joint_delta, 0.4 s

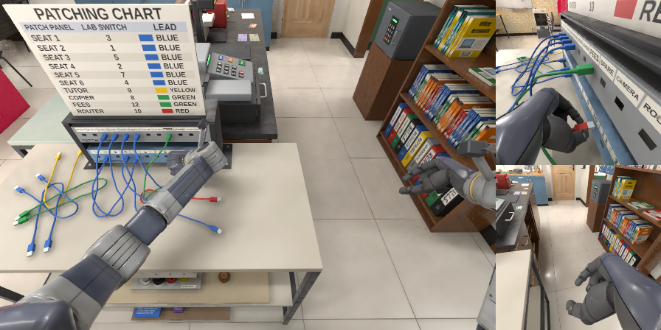R joints 76 35 -40 113 47 -90 32, 458 -372 1058, 28 45 -85, 85 -53 0, 15, tips 15 25 124, 15 68 125, 6 43 74, -10 40 66, -22 39 59. L joints 7 48 -48 50 -19 -82 137, 689 218 897, 61 4 -79, 2 -100 -3, 1, tips 16 -36 124, 16 -59 125, 6 -45 62, -10 -43 56, -22 -42 51. Torso joints 633. Base. Head 0 47. Camera 113 -1 1494, 68 0 -73, 0 -100 0

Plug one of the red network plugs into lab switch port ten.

Rt500500500i500499500m500500500r500500500l500500500 L508489497521492494501499t501486495i502514495m500500500r500500500l500500500 E499500
